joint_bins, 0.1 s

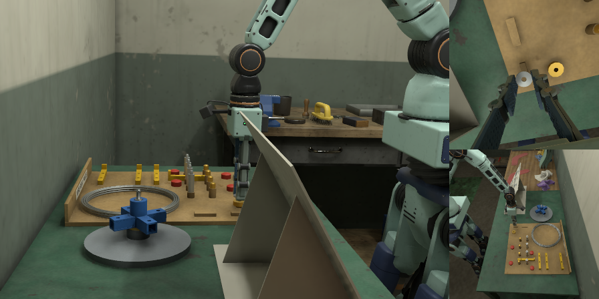R joints -3 37 1 115 -1 28 4, 469 31 923, 0 0 -100, 2 -100 0, 27. Torso joints 455. Base. Camera 640 1147 1249, -12 -97 -21, -99 11 4

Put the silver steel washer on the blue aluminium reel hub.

127 125 128 125 128 134 129 35 128 128 128 128
